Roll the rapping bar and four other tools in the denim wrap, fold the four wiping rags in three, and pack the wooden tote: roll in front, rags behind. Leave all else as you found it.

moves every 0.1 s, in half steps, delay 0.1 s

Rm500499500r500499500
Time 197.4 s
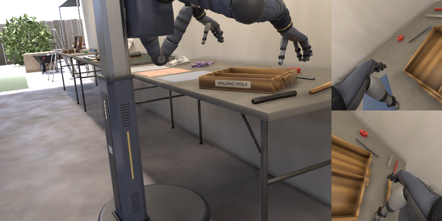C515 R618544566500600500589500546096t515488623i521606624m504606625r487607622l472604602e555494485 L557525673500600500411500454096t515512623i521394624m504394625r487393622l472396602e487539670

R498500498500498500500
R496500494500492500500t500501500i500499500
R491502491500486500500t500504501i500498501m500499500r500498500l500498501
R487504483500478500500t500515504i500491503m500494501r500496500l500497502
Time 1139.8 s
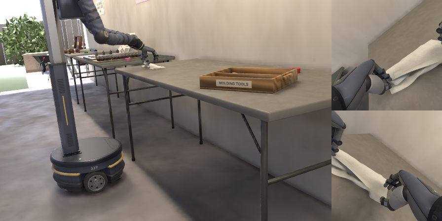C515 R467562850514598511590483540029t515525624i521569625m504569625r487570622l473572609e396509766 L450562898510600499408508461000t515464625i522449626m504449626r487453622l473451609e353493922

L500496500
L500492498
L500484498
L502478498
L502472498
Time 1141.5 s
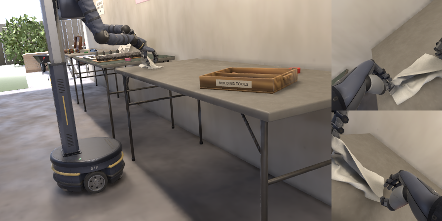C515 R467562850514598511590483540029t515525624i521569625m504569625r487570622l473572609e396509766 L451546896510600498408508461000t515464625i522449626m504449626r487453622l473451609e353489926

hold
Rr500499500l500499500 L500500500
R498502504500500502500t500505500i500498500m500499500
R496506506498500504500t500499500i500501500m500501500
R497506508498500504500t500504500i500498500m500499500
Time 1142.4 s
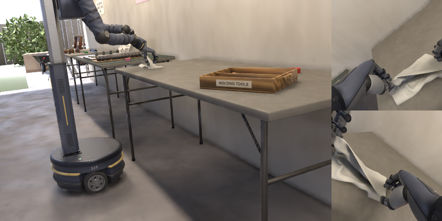C515 R466564852510599510591487540026t515527624i521567625m504568625r487569622l473571609e397508769 L451546896510600499408508461000t515464625i522449626m504449626r487453622l473451609e353489927

R497506508498500506500
R496508506496500506500
R498508506496500506500
R498508506498500506500
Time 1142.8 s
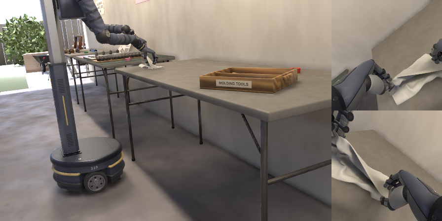C515 R465565854506599508591491540027t515526624i521567625m504568625r487569622l473571609e398508772 L451546896510600499408508461000t515464625i522449626m504449626r487453622l473451609e353489927

R500508504498500506500
R500510502496500506500
R500510500496500506500
R500510500496500506500
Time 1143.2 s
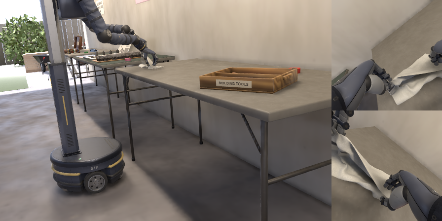C515 R465567855501600506592496540027t515526624i521567625m504568625r487569622l473571609e400508774 L451546896510600499408508461000t515464625i522449626m504449626r487453622l473451609e353489927

R502510500496500506500
R502508502498500506500
R502506502498500506500
R500504500
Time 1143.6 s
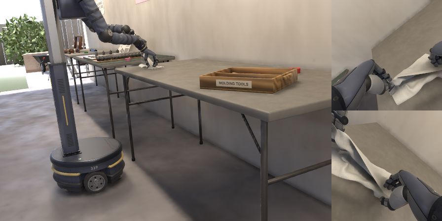C515 R465569855497600504592501540027t515526624i521567625m504568625r487569622l473571609e401507776 L451546896510600499408508461000t515464625i522449626m504449626r487453622l473451609e353489927

R500502500
hold
hold
hold
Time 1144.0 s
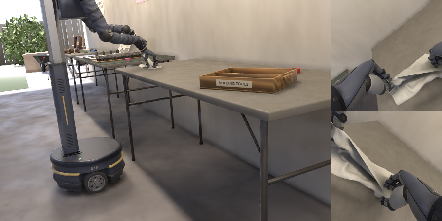C515 R465570855495600504592503540027t515526624i521567625m504568625r487569622l473571609e402507776 L451546896510600499408508461000t515464625i522449626m504449626r487453622l473451609e353489927

R500498502498512506500t500502500i500499500r500494500l500494500
R502498504497522510500t500507499i500497500m500498500
R502498506496526504500t500502500i500499500m500499500
R500500504500526498500t500506499i500497500m500498500r500498500l500497500
R498502504501522490500t500499500i500499500m500500501r500499500
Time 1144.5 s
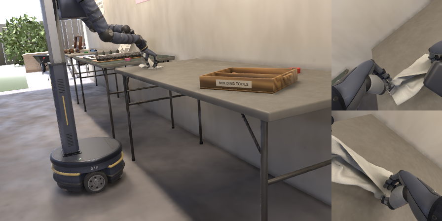C515 R466570855492600503596507528021t515530624i521565625m504567625r487563622l473565609e401506781 L451546896510600499408508461000t515464625i522449626m504449626r487453622l473451609e353489927

R498502502503518484500t500504499i500497499m500499500r500498500
R498502502503512486500t500500501i500498500m500497500r500501500l500501500
R500502502501504490500t500501500m500499499r500498500l500498500
R504500502500496496500t501506498i500496499m500497499r500498500
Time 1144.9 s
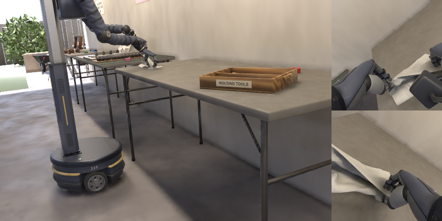C515 R466570856501600505599499515017t515532623i521563625m504565625r487562622l473564609e397508783 L451546896510600499408508461000t515464625i522449626m504449626r487453622l473451609e353489927

R504500500500490500500t501514496i500492498m500496499r500496500l500496500
R508500497500486506500t501514496i500492498m500495499
R508498497499482510500
R508498497497476510500t500506498i500496499m500497499r500498500l500498500e535488485
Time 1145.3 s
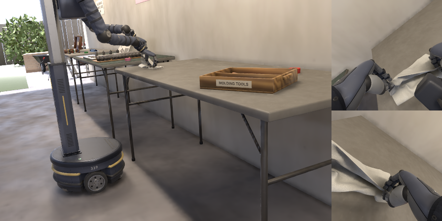C515 R467570856501600506598498521001t516542621i521557624m504561624r487559622l473560610e398508782 L451546896510600498408508461000t515464625i522449626m504449626r487453622l473451609e353489927

R506498500497476510500r500498500
R504498500497484508500i499495499m500498500r500498500l500498500
R500498500t501506498i499494498m500498500r500498500
Rl500499500
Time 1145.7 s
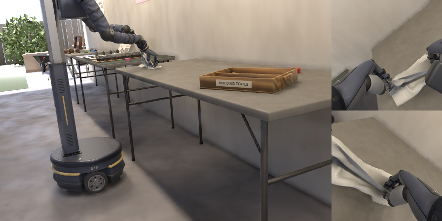C515 R468570856493600503593506535000t516543621i521557624m504558623r487556622l473558610e404505780 L451546896510600499408508461000t515464625i522449626m504449626r487453622l473451609e353489927

Rt501507498i500494498m500498500l500499500
Rr500499500l500499500
Rt501507498i500493498l500499500
Rt501508498m500498500r500498500l500498500
Rt501508497
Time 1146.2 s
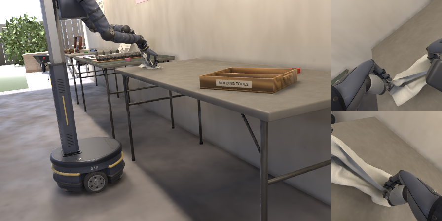C515 R468570856492600502593506535000t516544622i521557625m504557624r487555622l473557610e404505780 L451546896510600499408508461000t515464625i522449626m504449626r487453622l473451609e353489927

Ri499491497l500498500
Rt501509497m500497499r500498500
hold
Rl500499500
Ri499490497
hold
Rt501510496m500497499l500499500
Rr500499500
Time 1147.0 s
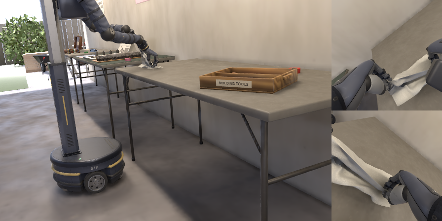C515 R468570856492600502593506535000t516544622i521556625m504555625r487552622l473553610e404505780 L451546896510600499408508461000t515464625i522449626m504449626r487453622l473451609e353489927

hold
R502494498i500490497m501497499 L500498500500498500500
R504488494502498498500
R505478490502496496500r500499499l500499500 L498492500
R505468488504494494500t501512495i499490496m500497498 L498486500
R507460489503494492500r500499500 L498478502
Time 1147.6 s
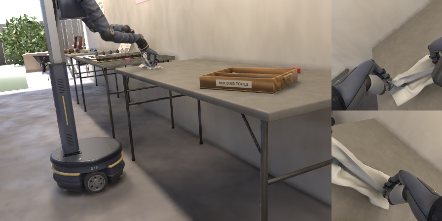C515 R468567855494600503593505537000t516543623i522556626m504555625r487551622l473553610e404505777 L451546896510600498409508460000t515464625i522449626m504449626r487453622l473451609e353489927

R507458487503496492500 L498474502
R505458490504498494500m500497499 L500470502
R503458490502498494500 L502470500
R501456490502500494500 L502468502
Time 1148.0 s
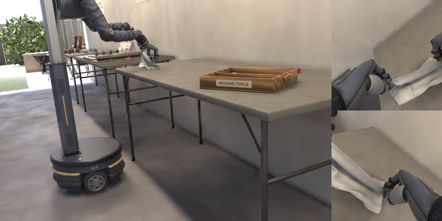C515 R470558853499600506592498540000t516544623i521556626m504555624r487550622l473552610e404506772 L451541897510600498409508460000t515464625i522449626m504449626r487453622l473451609e353487928

R501454490502500494500 L500468502500500498500
R501452492502500496500 L500468502
R504450496502500496500e511494485 L500470502e505486512
R504448498502500496500 L500470502
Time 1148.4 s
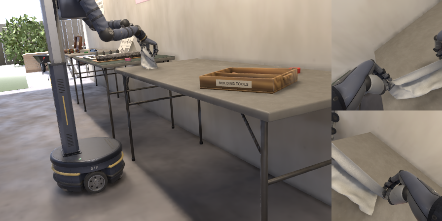C515 R470549851504600507591494540000t516544623i521556626m504554625r487550622l473552610e404506768 L451534896511599498409509460000t515464625i522449626m504449626r487453622l473451609e353486929

R504448500502500496500 L500470502
R504446500 L502468502
R502446498 L502468502502500500500
R500446500 L502470500
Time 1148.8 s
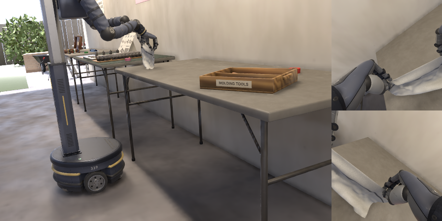C515 R471537851506599508591491540000t516544623i521556626m504554625r487550622l473552610e406504767 L451528897511599498409509460000t515464625i522449626m504449626r487453622l473451609e355483931

R500444502500500498500 L500470500
R502444502 L500468502
R502446502 L500468502500500498500
R502448502 L502472500
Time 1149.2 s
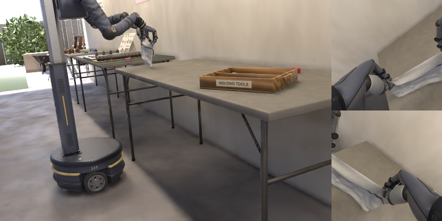C515 R471526851508599508591490540000t516544623i521556626m504554625r487550622l473552610e409503768 L451521897511599499409510460000t515464625i522449626m504449626r487453622l473451609e356481932

R504452502 L502474500
R502466502502500500500 L500480500
R500478500 L500486500
R498490500500500500500
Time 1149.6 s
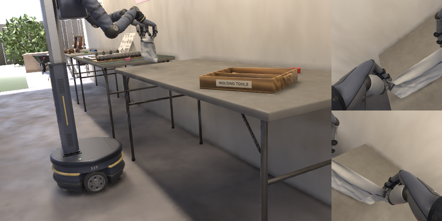C515 R472516851508599509591489540000t516544623i521556626m504554625r487550622l473552610e413501770 L452516897512599499409510460000t515464625i522449626m504449626r487453622l473451609e357480933

R500496500
hold
hold
hold
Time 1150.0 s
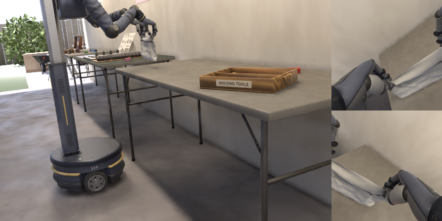C515 R472515851508599509591489540000t516544623i521556626m504554625r487550622l473552610e413501770 L452515897512599499409510460000t515464625i522449626m504449626r487453622l473451609e357480933

hold
hold
Le503486510
Le510464523
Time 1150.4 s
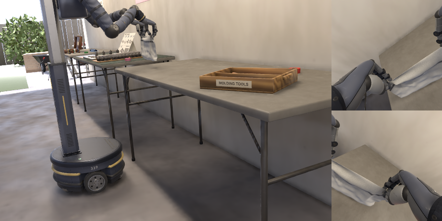C515 R472515851508599509591489540000t516544623i521556626m504554625r487550622l473552610e413501770 L452515897512599499409510460000t515464625i522449626m504449626r487453622l473451609e357480933

Le516446531
Le520438531
Le522436528
Le522436524
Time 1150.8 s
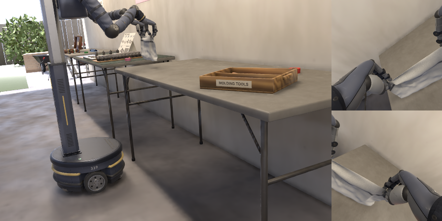C515 R472515851508599509591489540000t516544623i521556626m504554625r487550622l473552610e413501770 L452515897512599499409511460000t515464625i522449626m504449626r487453622l473451609e360470939

Le523436518
Le523434514
Le525434510
Le525436506
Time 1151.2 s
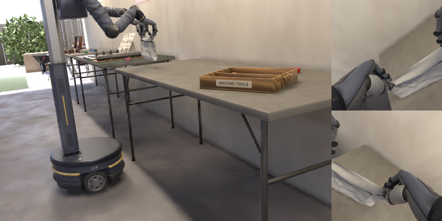C515 R472515851508599509591489540000t516544623i521556626m504554625r487550622l473552610e413501770 L452515897512599499409511460000t515464625i522449626m504449626r487453622l473451609e365456943

Le526434502
Le528430498
Le528430494
Le529434488
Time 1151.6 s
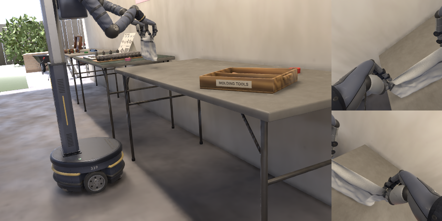C515 R472515851508599509591489540000t516544623i521556626m504554625r487550622l473552610e413501770 L452515897512599499409511460000t515464625i522449626m504449626r487453622l473451609e371442943

Le531434484
R500498496500498500500 L498498496e525454482
R501496492500496500500 L495496488500496500500e515482489
R503494484500492500500 L488496475500492500500e513502491
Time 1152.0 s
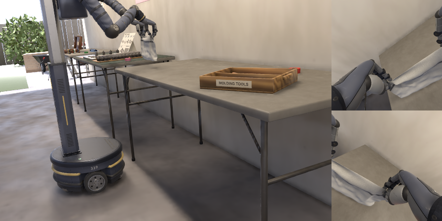C515 R472515851508599509591489540000t516544623i521556626m504554625r487550622l473552610e413501770 L452515897512599499409511460000t515464625i522449626m504449626r487453622l473451609e376430940

R502494474500488500500 L481496465500488500500e519508487
R504492468500486500500 L481492455500486500500e526506478
R505490464500484500500 L480490447500484502500e534502471
R507488463500482500500 L480490445500484502500
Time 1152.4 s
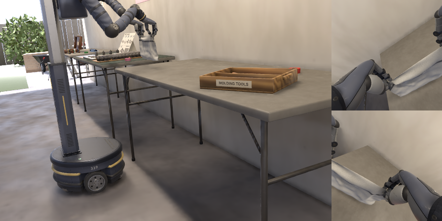C515 R472513847507599509587490547000t516544623i521556626m504554625r487550622l473552610e414500764 L449514890512599500413511452000t515464625i522449626m504449626r487453622l473451609e380430937

R506490466500482500500 L480490447502484500500
R506490466500484500500e509482453 L480490449500482500500
R504490468500484500500e509482453 L480490449500482500500
R504490466500484500500 L482490449500484500500
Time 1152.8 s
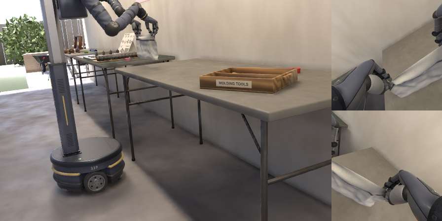C515 R473511839506599510581489558000t516544622i521556626m504554625r487550622l473552610e416497755 L444511879512599502419511442000t515464625i522449626m504449626r487453622l473451609e387432930

R502490466500482502500 L482492449500484500500
R504490466500482500500 L482490449500484502500
R504490468502484500500 L482490449500484502500
R502490468500484500500 L484490449500484500500e532508446
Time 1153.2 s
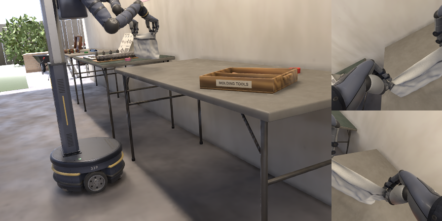C515 R474509832505599511573489568000t516544622i521556626m504554625r487550622l473552610e417493746 L440509868511599503427510432000t515464625i522449626m504449626r487453622l473451609e394435921

R502488468500484500500 L484490447500482500500
R504488470500484500500 L484490449500484500500
R502492472500484502500 L484490451500486500500
R501494480500488502500 L487492463500488500500
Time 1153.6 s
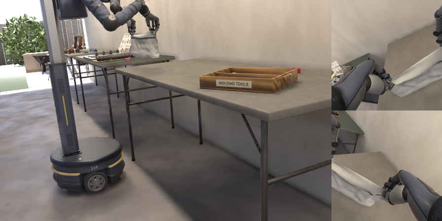C515 R475507825504599511564489576000t516544622i521556626m504554625r487550622l473552610e418490738 L437507857511599504436510424000t515464625i522449626m504449626r487453622l473451609e400437911

R501494486500492500500 L492496475500492500500
L495498488
R500500498500498500500 L498500496500498500500
hold
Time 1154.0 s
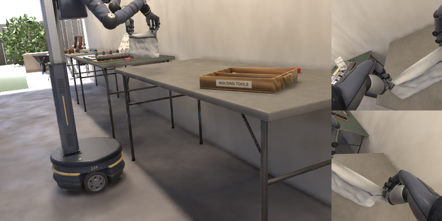C515 R475506822503599512559489580000t516544622i521556626m504554625r487550622l473552610e418487735 L435506851511599505441510420000t515464625i522449626m504449626r487453622l473451609e403439904

hold
hold
hold
hold
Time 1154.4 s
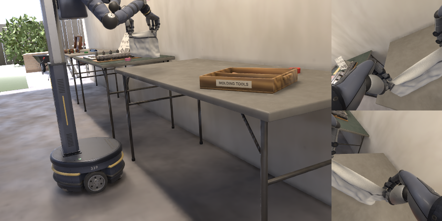C515 R475506822502599512559489580000t516544622i521556626m504554625r487550622l473552610e418487735 L435506851511599505441510420000t515464625i522449626m504449626r487453622l473451609e403440904

hold
hold
hold
hold
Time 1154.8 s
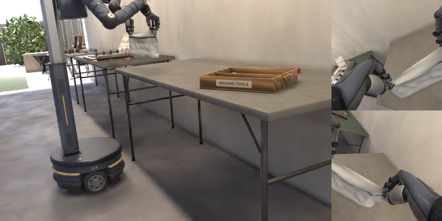C515 R475506822502599512559489580000t516544622i521556626m504554625r487550622l473552610e418487735 L435506851511599505441510420000t515464625i522449626m504449626r487453622l473451609e403439904

hold
hold
hold
hold
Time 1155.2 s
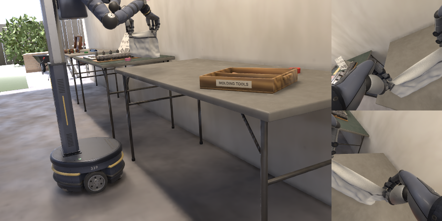C515 R475506822502599512559489580000t516544622i521556626m504554625r487550622l473552610e418487735 L435506851511599505441510420000t515464625i522449626m504449626r487453622l473451609e403439904

hold
hold
hold
hold
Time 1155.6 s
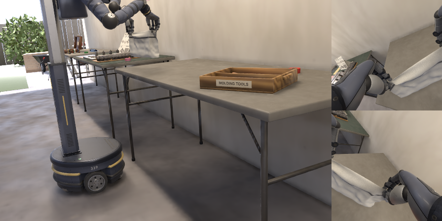C515 R475506822502599512559489580000t516544622i521556626m504554625r487550622l473552610e418487735 L435506851511599505441510420000t515464625i522449626m504449626r487453622l473451609e403439904

hold
hold
hold
hold
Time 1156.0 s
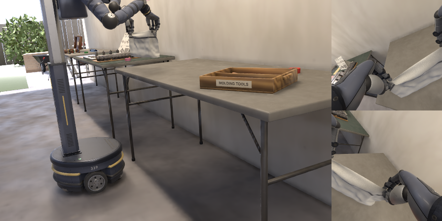C515 R475506822502599512559489580000t516544622i521556626m504554625r487550622l473552610e418487735 L435506851511599505441510420000t515464625i522449626m504449626r487453622l473451609e403439904

hold
B500500498
B500500491
B500500483
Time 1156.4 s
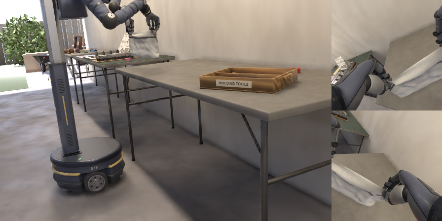C515 R475506821502599512559489580000t516544622i521556626m504554625r487550622l473552610e418487735 L435506851511599505441510420000t515464625i522449626m504449626r487453622l473451609e403439904

B500500474
R500498496 B500500467
B500500459
L500498498 B500500452
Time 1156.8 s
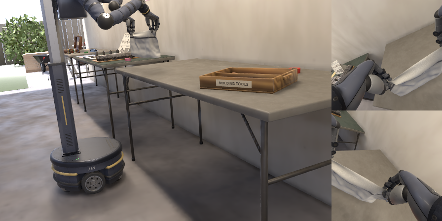C515 R475506809503599511565489575000t516544622i521556626m504554625r487550622l473552610e412487729 L438506842511599504435510425000t515464625i522449626m504449626r487453622l473451609e409439899

B500500446
R498500498 L500500498 B500500441
L500500498 B500500435
B500500430
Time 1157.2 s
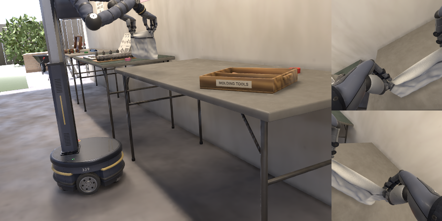C515 R472506786505599511577489563000t516544622i521556626m504554625r487550622l473552610e397487717 L441506824512599502423510437000t515464625i522449626m504449626r487453622l473451609e421439886

L498500498500502500500 B500500425
B500500422
B500500419
L500498500 B500500417
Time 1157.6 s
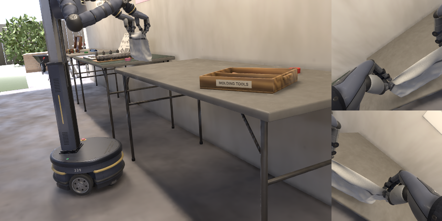C515 R461506755507599509589489545000t516544622i521556626m504554625r487550622l473552610e374487705 L440506800512599500411510456000t515464625i522449626m504449626r487453622l473451609e434439865

B500500415
R498500498500502500500 B500500414
B500500415
B500500416
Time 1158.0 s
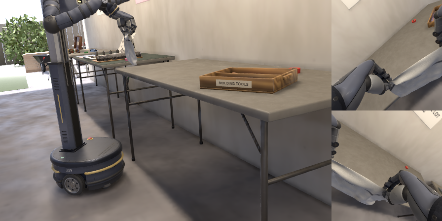C515 R442506725509599507597489520000t516544622i521556626m504554625r487550622l473552610e345487699 L432506773511599497403510480000t515464625i522449626m504449626r487453622l473451609e443439838

R500498502 B500500417
B500500419
B500500422
B500500426
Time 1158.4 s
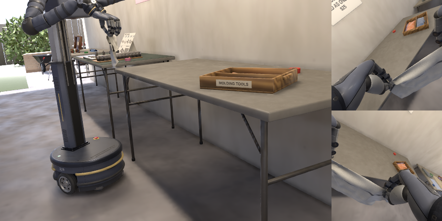C515 R417506701511599505599489496000t516544623i521556626m504554625r487550622l473552610e316487699 L419506750510599494401510504000t515464625i522449626m504449626r487453622l473451609e445439811

B500500430
L500500502 B500500436
B500500441
R502500502 B500500447
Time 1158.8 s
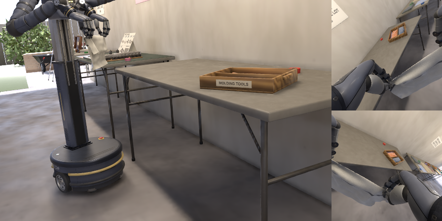C515 R392506686512599503597489476000t516544623i521556626m504554625r487550622l473552610e292487705 L404506734509599492403510524000t515464625i522449626m504449626r487453622l473451609e441439787

B500500454
L502500502 B500500461
B500500468
R502498502 B500500476
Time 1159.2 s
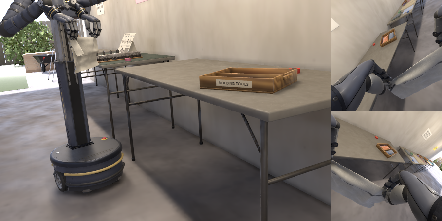C515 R374506680512599501593489464000t516544622i521556626m504554625r487550622l473552610e277487712 L393506726508599491407510536000t515464625i522449626m504449626r487453622l473451609e436439772

B500500484
R504500502500498500500 L502500502500498500500 B500500492
B501500498
B505500500
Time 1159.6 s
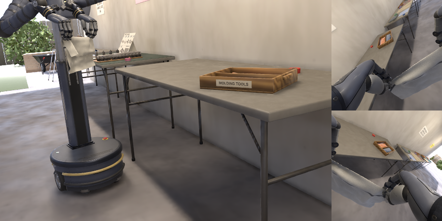C515 R369506678512599501591489461000t516544622i521556626m504554625r487550622l473552610e272487715 L389506723507599491409510540000t515464625i522449626m504449626r487453622l473451609e434440767

B510500501
L502500498 B515500500
B520500500
B525500500
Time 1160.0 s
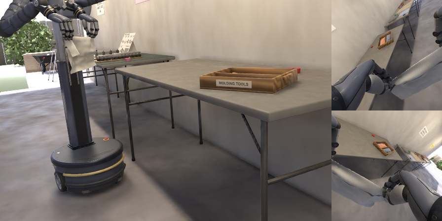C515 R372506675512599500591489461000t516544622i521556626m504554625r487550622l473552610e274487712 L392506720507599491409511540000t515464625i522449626m504449626r487453622l473451609e436440764

B529500500
B534500500
B538500499
B543500499
